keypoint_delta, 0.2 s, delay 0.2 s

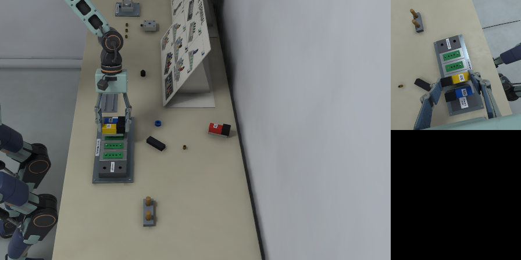R -193 1069 1050, 2 94 -35, -100 0 -7, 72. Camera 1157, 5 71 70, 100 -7 0

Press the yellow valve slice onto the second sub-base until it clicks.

R502510498492502505510502504
